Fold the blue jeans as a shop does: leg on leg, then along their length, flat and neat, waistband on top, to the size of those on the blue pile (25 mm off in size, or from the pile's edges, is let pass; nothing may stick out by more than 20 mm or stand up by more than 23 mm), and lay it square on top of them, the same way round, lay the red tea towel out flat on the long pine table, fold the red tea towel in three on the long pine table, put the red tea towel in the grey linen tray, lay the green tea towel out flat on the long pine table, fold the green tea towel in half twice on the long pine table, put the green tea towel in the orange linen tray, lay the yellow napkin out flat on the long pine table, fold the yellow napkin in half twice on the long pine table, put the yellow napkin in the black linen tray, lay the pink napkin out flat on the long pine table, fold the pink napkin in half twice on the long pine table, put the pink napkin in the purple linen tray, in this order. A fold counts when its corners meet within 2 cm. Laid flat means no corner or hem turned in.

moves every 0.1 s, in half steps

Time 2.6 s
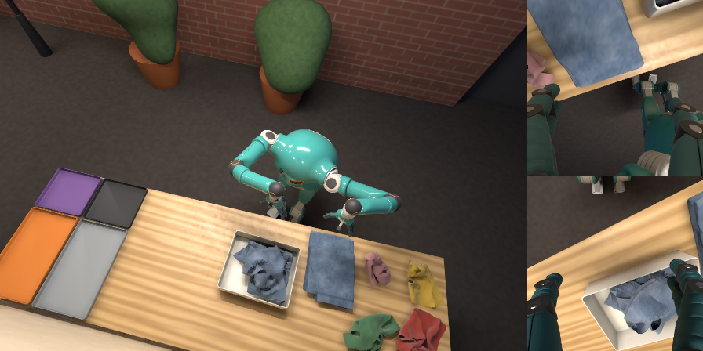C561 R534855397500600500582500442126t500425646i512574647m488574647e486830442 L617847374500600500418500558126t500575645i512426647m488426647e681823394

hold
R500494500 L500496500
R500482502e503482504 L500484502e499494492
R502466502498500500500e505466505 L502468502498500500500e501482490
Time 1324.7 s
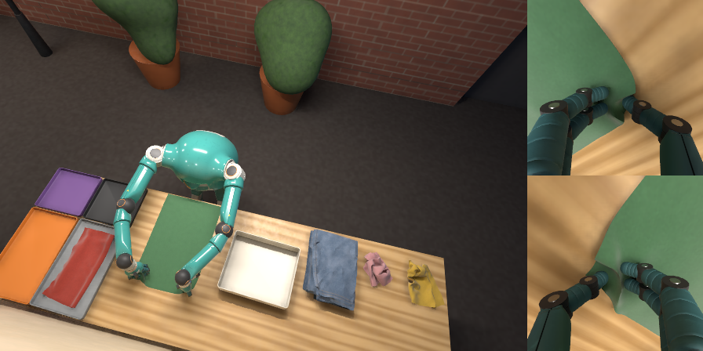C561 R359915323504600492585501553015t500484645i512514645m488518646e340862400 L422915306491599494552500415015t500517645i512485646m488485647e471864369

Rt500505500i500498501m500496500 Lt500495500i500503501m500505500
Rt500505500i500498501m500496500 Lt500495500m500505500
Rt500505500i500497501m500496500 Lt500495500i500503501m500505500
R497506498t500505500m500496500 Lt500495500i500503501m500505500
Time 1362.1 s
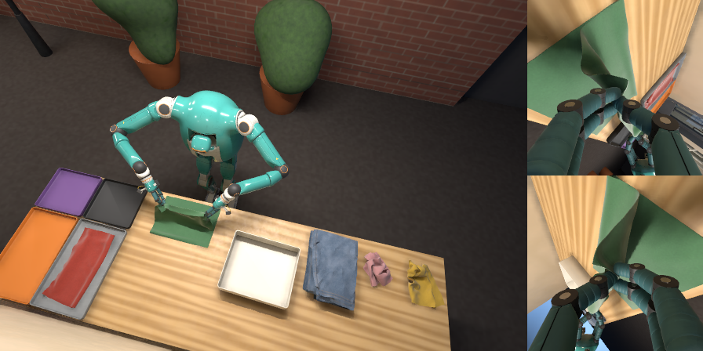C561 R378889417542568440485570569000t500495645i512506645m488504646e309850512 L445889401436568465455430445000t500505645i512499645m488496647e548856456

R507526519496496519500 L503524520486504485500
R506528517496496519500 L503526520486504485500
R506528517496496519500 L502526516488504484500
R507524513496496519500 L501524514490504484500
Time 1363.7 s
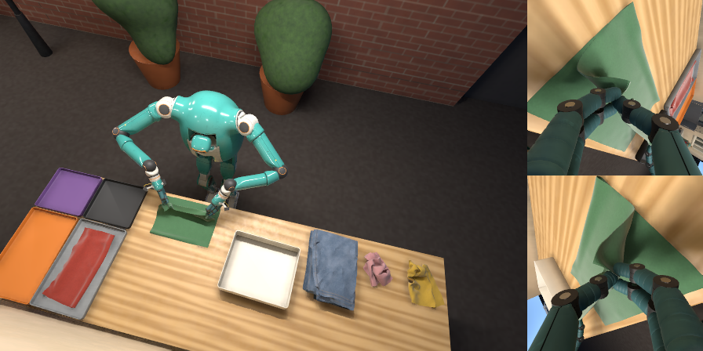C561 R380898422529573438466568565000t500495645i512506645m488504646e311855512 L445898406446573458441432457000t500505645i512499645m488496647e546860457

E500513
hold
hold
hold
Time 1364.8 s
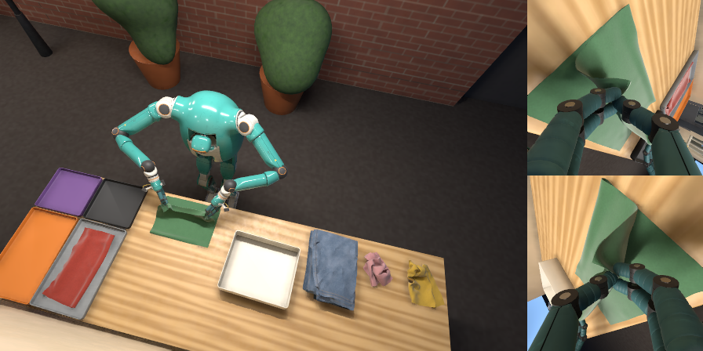C561 R379895419531572438469569565000t500495645i512506645m488504646e311853511 L445895403445572459443431455000t500505645i512499645m488496647e546859456

R487460454501504485500 L489456455507496513500
R487454446500504484500 L490454451508496515500
R486450442500504482500 L489452447508496517500
R484448442502506483500e505476470 L488450443510494516500
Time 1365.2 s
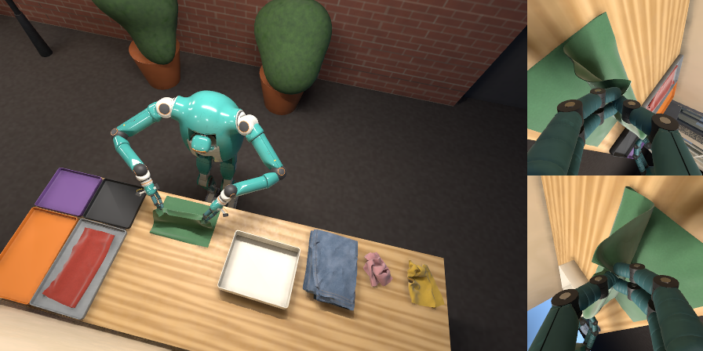C561 R376885408538568438480572567000t500495645i512506645m488504646e312850506 L442885393438568461452428450000t500505645i512499645m488496647e543855452

R484448442502506483500 L486448444510494514500
R486448442502504483500 L484448442509496512500
R485450444505504485500 L486448440511496512500
R485446444505506486500 L487446439511494512500
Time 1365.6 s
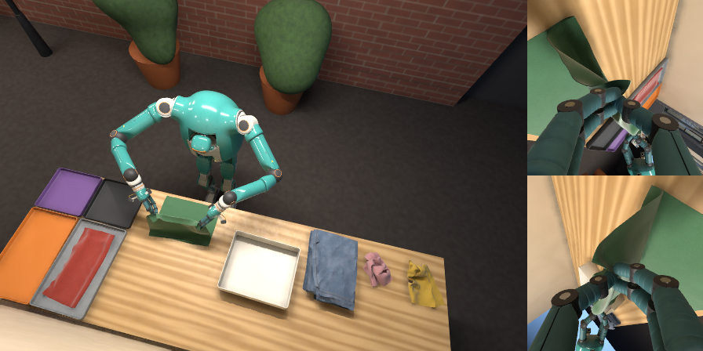C561 R373874395544565438492572569000t500495645i512506645m488504646e314846498 L439873380433565464461428442000t500505645i512499645m488496647e536851445

R485452444505506486500 L489450439511494512500
R484460442505506485500 L489458439511494510500
R484476440503506487500 L487476439510494508500
R483490438504506491500 L486492440508494506500
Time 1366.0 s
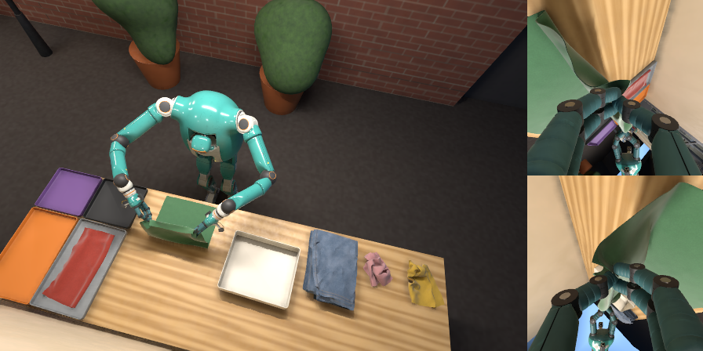C561 R370865383548562438502569572000t500495645i512506645m488504646e320843489 L437865367430563467469431435000t500505644i512499645m488497647e527847439

R483508436504506493500 L485510436507494504500
R480520435502506493500 L484520434507494504500
R484528442503506495500 L484528440505494503500
R488528451503506497500 L486530450502494501500
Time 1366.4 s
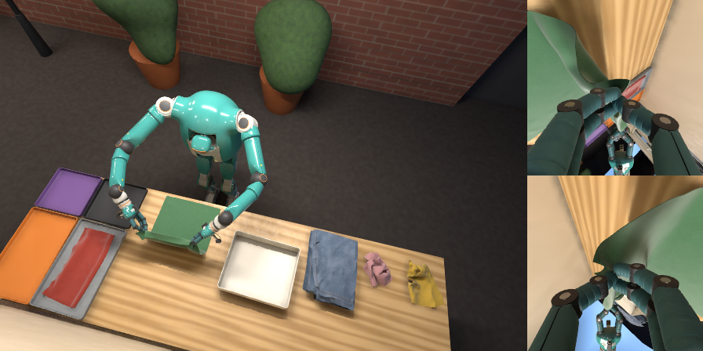C561 R366869369549562439508567574000t500495645i512506645m488504646e329843479 L433868353429562467474434430000t500505644i512499645m488497647e514845434

R492524465 L491528463502496501500
R496518474501502498500 L494522475
R499508486500502498500 L497512488500498500500
R499504496 L499504496
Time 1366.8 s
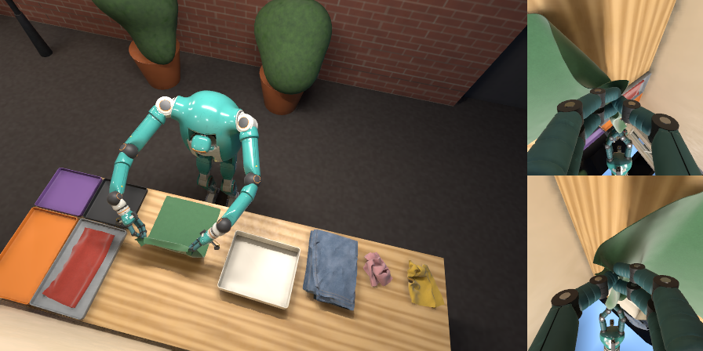C561 R365872363549562439511565575000t500495645i512506645m488503646e335842474 L431873347429562467476434429000t500505644i512499645m488497647e507845433

hold
hold
hold
hold
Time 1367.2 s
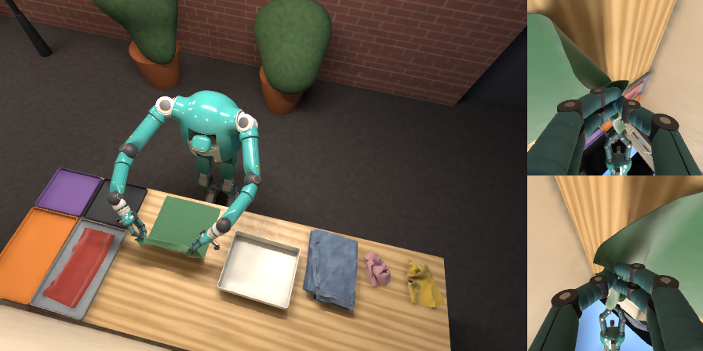C561 R365873363549562438511566575000t500495645i512506645m488503646e335843474 L431873347429562467476434429000t500505644i512499645m488497647e507845433

hold
hold
hold
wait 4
R500500502 L500500502
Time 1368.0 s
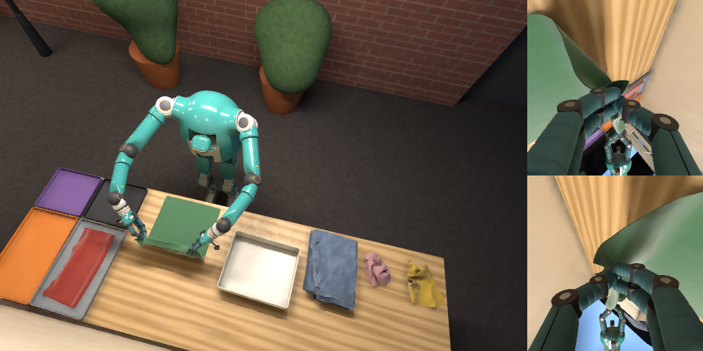C561 R365873363549562438511566575000t500495645i512506645m488503646e335843474 L432873347429562467476434429000t500505644i512499645m488497647e507845433

R502502508 L502498508
R504504516500498502500 L506498517500502500500
R507502529499498502500 L509500531498502499500
R510500543497496503500 L513502544496504499500
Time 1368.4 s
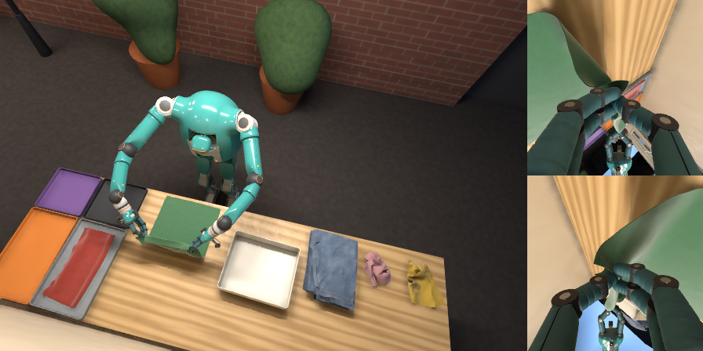C561 R366873367549562438510566574000t500495645i512506645m488503646e331844477 L433873351429562467475434429000t500505644i512499645m488497647e512846434

R513500553497496505500 L511502555495504497500
R514502556496494507500 L512506557493506496500
R516510558495494512500 L512514557490506494500
R515524556495492514500 L513524554489508490500
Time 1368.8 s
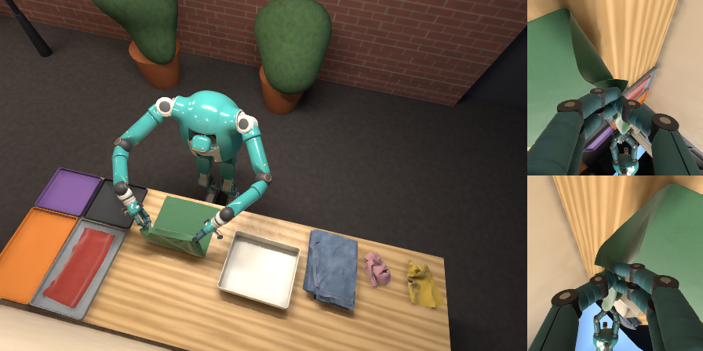C561 R369874379547563438503569572000t500495645i512506645m488504646e322846487 L435875363430563465470431434000t500505644i512499645m488497647e524850439

R517534552495492515500 L515532552489508488500
R517546552495492515500 L514542550487508489500
R516550550494492516500 L512550551487506489500
R516554550494494516500 L508550550487506489500
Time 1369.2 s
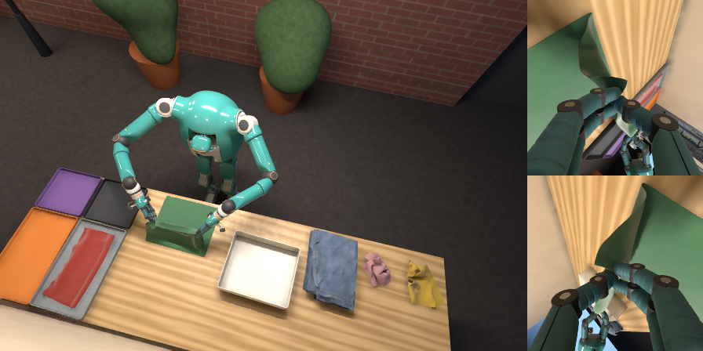C561 R372883390543566438490572569000t500495645i512506645m488504646e317849495 L438883374434565463461428443000t500505644i512499645m488496647e533854445

R514550548495494515500 L508546550488508486500
R514544548496492517500 L508546551490508486500
R512542549498494519500 L512542551490506486500
R510542551500494518500 L512542551490506486500
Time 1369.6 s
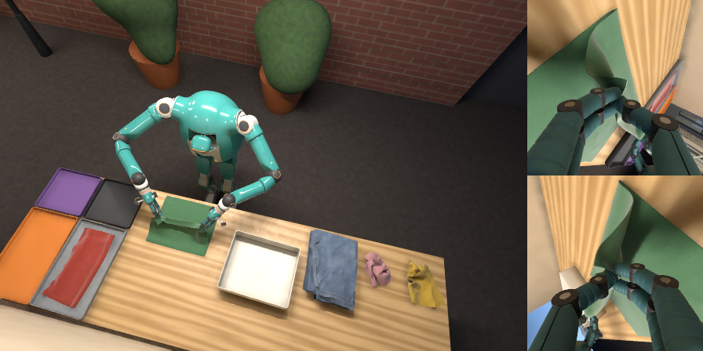C561 R375893401537569437478572566000t500495645i512506645m488504646e315853501 L440893385439569460451428451000t500505644i512499645m488496647e538858450

R511540553500494518500 L512540551490506484500
R512536551498494517500 L514538550490506484500
R511532545497494515500 L515532544492506485500
R509528537499496515500 L511526536495504489500
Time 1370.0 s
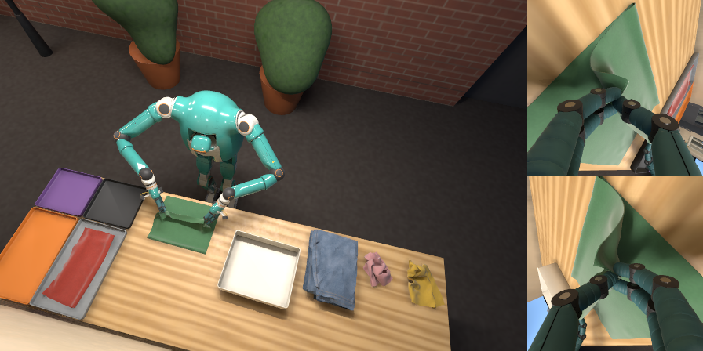C561 R377901411531572438466569564000t500495645i512506645m488504646e314856507 L443901396445572458441431458000t500505644i512499645m488496647e542860454

R506520525500498510500 L507520527496502491500
R506514515499498506500 L504514518497502495500
R502506508501498504500 L500506508
hold
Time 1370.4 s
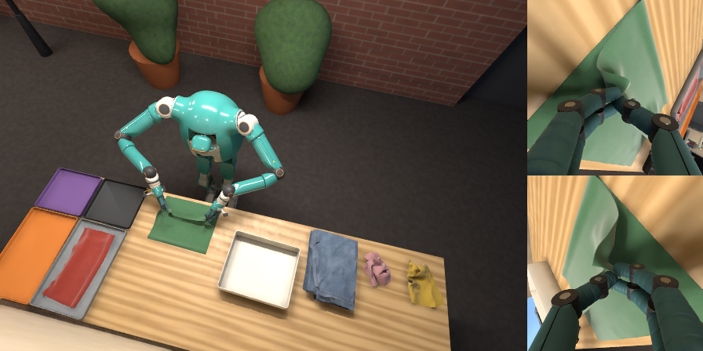C561 R378905415527574438461567563000t500495645i512506645m488504646e314857508 L444905400448574457437433461000t500505644i512499645m488496647e543862456

L500500500
hold
L500500500500500498500
hold
